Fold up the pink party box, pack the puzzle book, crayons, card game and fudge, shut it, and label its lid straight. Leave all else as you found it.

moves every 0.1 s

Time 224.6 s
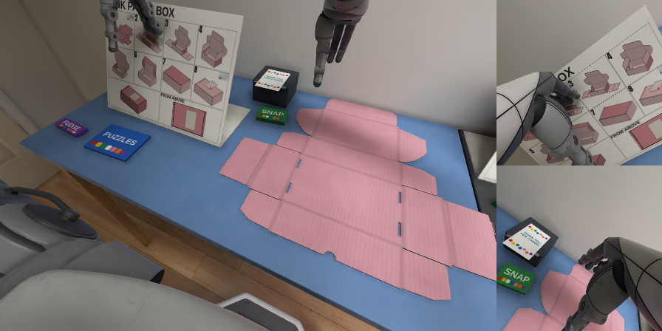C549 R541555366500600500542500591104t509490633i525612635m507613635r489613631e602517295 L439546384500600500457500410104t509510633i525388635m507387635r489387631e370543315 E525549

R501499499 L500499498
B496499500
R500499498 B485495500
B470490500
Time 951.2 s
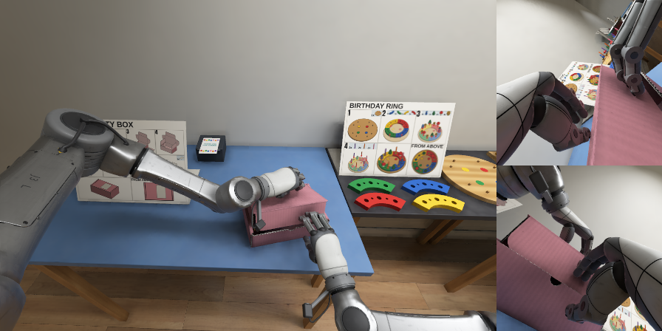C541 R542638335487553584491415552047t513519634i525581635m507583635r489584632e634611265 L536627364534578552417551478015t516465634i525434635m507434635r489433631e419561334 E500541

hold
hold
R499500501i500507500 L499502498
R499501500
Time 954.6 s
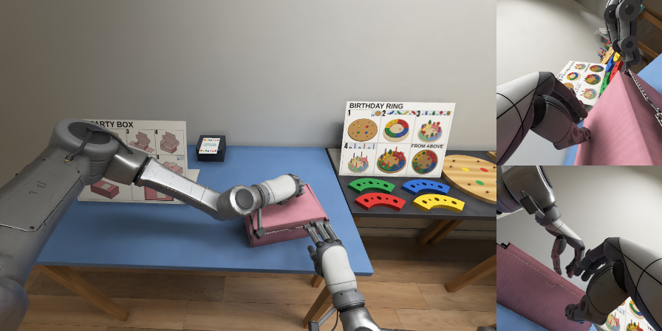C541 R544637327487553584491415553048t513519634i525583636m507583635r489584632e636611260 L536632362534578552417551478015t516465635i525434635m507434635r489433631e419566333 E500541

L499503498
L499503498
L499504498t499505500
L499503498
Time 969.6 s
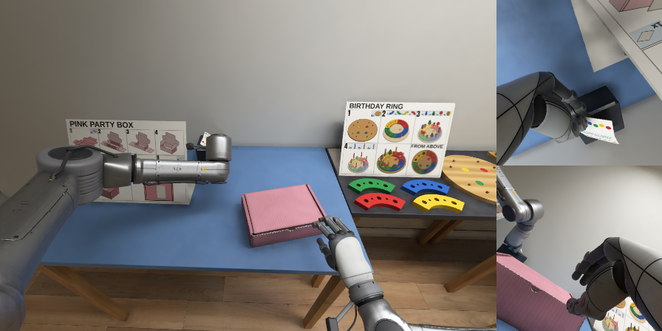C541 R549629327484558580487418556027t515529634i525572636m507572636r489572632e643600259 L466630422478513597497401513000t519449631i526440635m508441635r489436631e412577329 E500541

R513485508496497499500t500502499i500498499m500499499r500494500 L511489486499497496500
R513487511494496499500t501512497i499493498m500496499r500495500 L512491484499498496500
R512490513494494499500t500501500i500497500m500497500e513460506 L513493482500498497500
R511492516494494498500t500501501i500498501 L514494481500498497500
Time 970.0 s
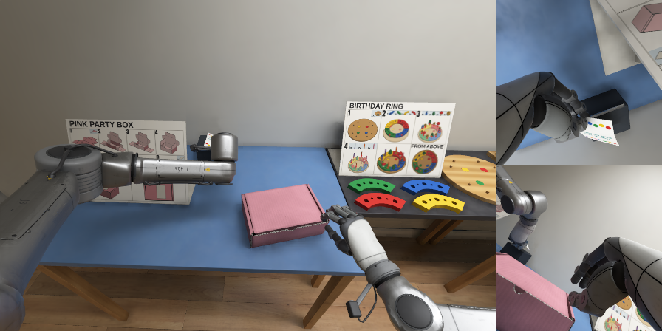C541 R555625332479564574482424562014t516536633i525566635m507567635r489566632e649584259 L472626415476516596491401514000t519449631i526440635m508441635r489436631e412576329 E500541

R511494519493494498500t499498501m500499500 L515493481499498496500
R510494521493494498500t501513497i499493498m500496499 L515494481499498496500
R510495523493494498500t500501500i500499500m500499500 L516495480500498496500
R510494523492493498500t500503499i500498499m500499499 L517495480500497496500
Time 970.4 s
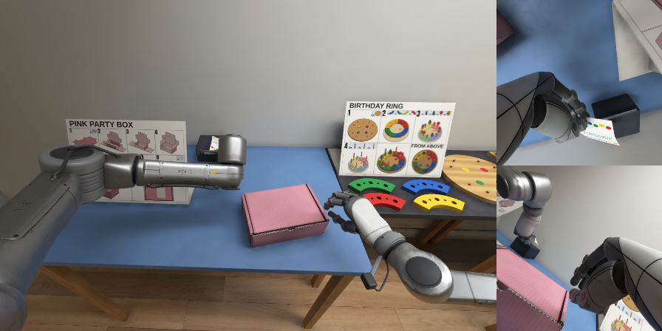C541 R560624342475573564474432568007t517540633i524563635m507564635r489565632e652570261 L479624406474518595484402514000t519449631i526440635m508441635r489436631e413577329 E500541

R511493523492493498500t499494502i501503501m500501501 L517495480499497495500
R510494523492493498500 L517495479499497495500
R507495522492493498500e499480509 L517497479499497495500
R503495521492493498500t500499500e497486512 L519498479499497495500
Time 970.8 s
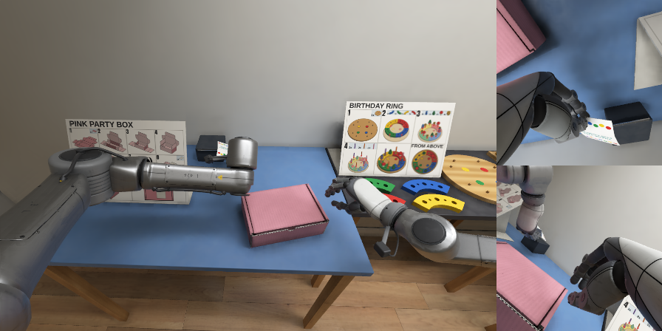C541 R563622352471581551464441573013t516536635i525565635m507565636r489565632e652560263 L487623397472522593477404515000t519449631i526440635m508441635r489436631e416579330 E500541

R499496520492493498500 L521498479499497494500
R494497518492494498500 L521497481499497494500
R490498517492494498500 L521498481499497494500
R487498517492494498500 L521497480499497494500
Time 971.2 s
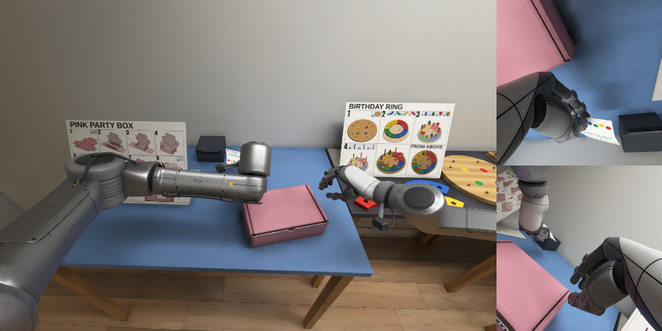C541 R561623359468587537455452575013t516536634i525565635m507565636r489565632e650558270 L496623389469526592467407516000t519449631i526440635m508441635r489436631e422582330 E500541

R486499517492494498500 L521496479499497495500
R486499516493494498500 L520496479499497495500
R486498515493494498500 L520496478499497494500
R487497514493494498500 L521496477500497494500
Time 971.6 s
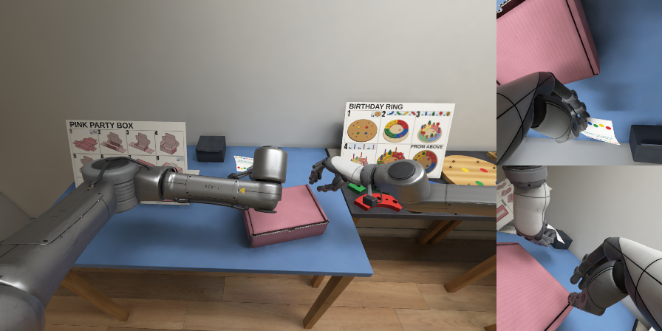C541 R555623366468592524447462576013t516536634i525565635m507565636r489565632e645554281 L505622379468530590459410516000t519449631i526440635m508441635r489436631e428585330 E500541

R487498513494494498500 L520496478500497495500
R488499513494495498500 L520497478499497495500
R488500513494495498500 L519497478499497494500
R488500512494495498500 L519498479499497494500
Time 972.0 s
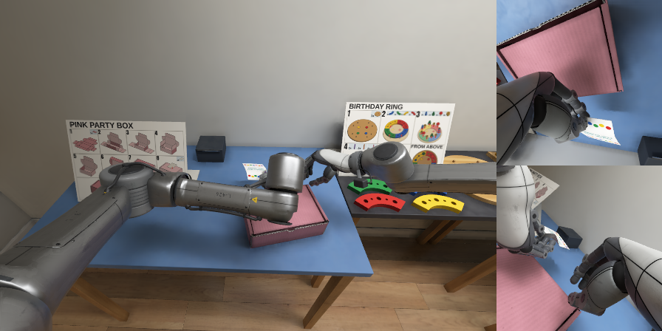C541 R550623372468594512440470574013t516536634i525565635m507565636r489565632e639549291 L514621370466534588451414515000t519449631i526440635m508441635r489436631e435589329 E500541

R488500511495495498500 L519498480499498495500
R489500511495496498500 L519499481499498496500
R491500510495496499500 L519501482500498496500
R494499506 L517502482500498496500
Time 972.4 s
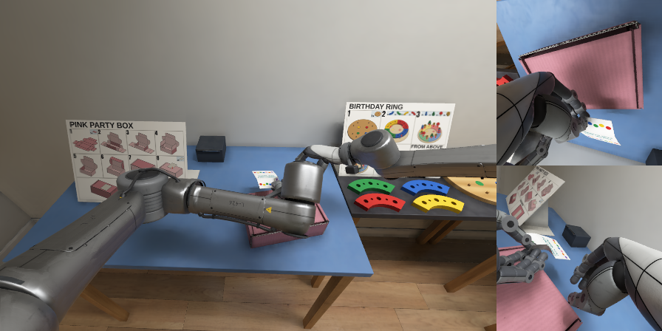C541 R546624376469595503434477572013t516536634i525565635m507565636r489565632e633547300 L523622362466537586445418514000t519449631i526440635m508441635r489436631e443592328 E500541

L515502481e515497502
R499498498500500499500 L515501482499499498500e514488505
L516501483499499497500e515485505
L515502484499499497500e514485504
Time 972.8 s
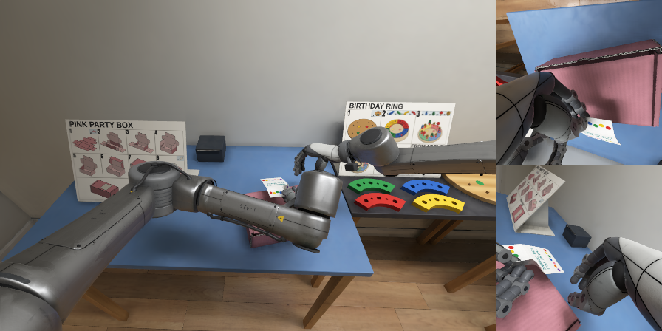C541 R546623376470595502434478572013t516536634i525565635m507565636r489565632e632545301 L530622355466539585442420513000t519449631i526440635m508441635r489436631e450588330 E500541

L514504484500499498500e515485504
L513503485500499498500e515486503
L513502486499499497500e514492501
L513502486499499497500e514492500
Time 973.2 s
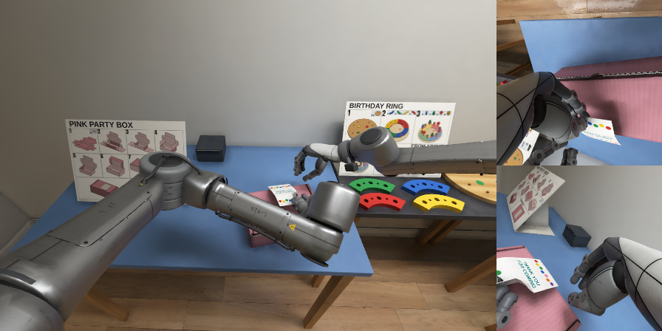C541 R546623376470595502434478572013t516536634i525565635m507565636r489565632e632545301 L536624348466541585439422513000t519449631i526440635m508441635r489436631e456582331 E500541

L512502486499499498500e514489501
L507501491e509491501
L502500496
hold
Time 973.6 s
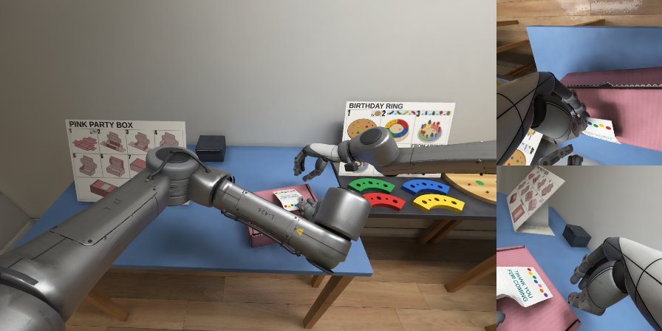C541 R546623376470595502434478572013t516536634i525565635m507565636r489565632e632545301 L539625346465541584438422513000t519449631i526440635m508441635r489436631e460579331 E500541

hold
hold
hold
L499500499500500499500
L498501500
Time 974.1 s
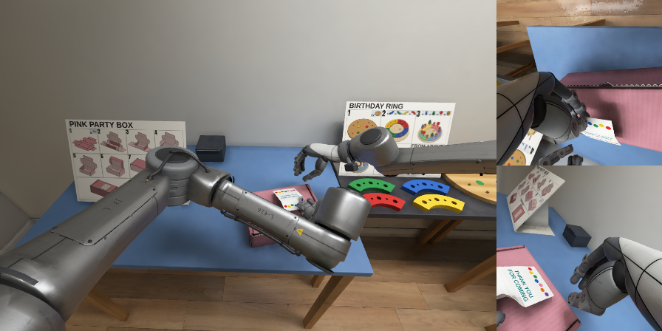C541 R546623376470595502434478572013t516536634i525565635m507565636r489565632e632545301 L539625346466542584438423513000t519449631i526440635m508441635r489436631e460580331 E500541

L497502500501501499500
L497502499501501498500
L498502499
L498502500500501499500
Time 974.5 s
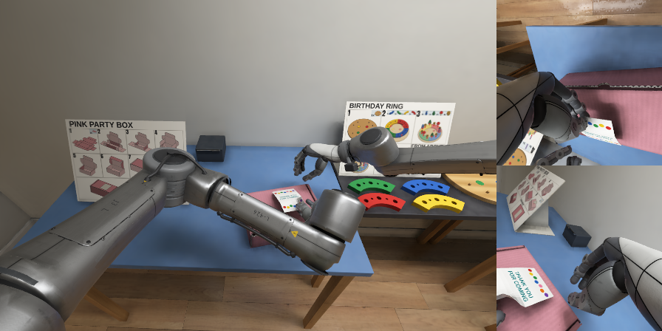C541 R546623376470595502434478572013t516536634i525565635m507565636r489565632e632545301 L539626346467542585436424513000t519449631i526440635m508441635r489436631e458581331 E500541

L498502501500501499500
L497502501
L498502501500500499500
L499501500501501498500
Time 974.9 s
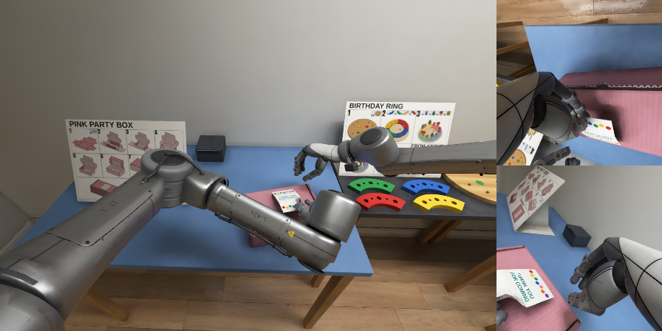C541 R546623376470595502434478572013t516536634i525565635m507565636r489565632e632545301 L538628347468542585436425514000t519449631i526440635m508441635r489436631e457581331 E500541

hold
L499500499500500500500
hold
L499499499
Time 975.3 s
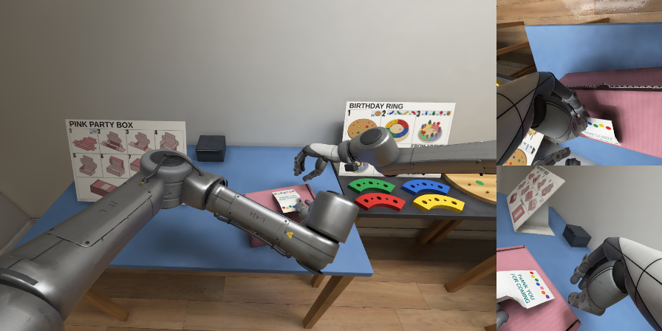C541 R546623376470595502434478572013t516536634i525565635m507565636r489565632e632545301 L538628347469542585435425514000t519449631i526440635m508441635r489436631e456582331 E500541

hold
hold
hold
L498499499
hold
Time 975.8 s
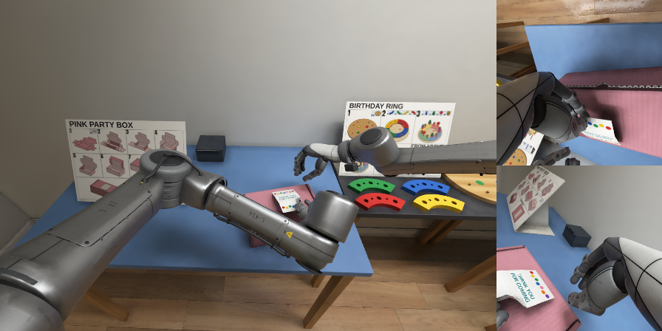C541 R546623376470595502434478572013t516536634i525565635m507565636r489565632e632545301 L538628347469542585435425514000t519449631i526440635m508441635r489436631e456582331 E500541

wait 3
L500500499
L500502499
L499503499
L499502499
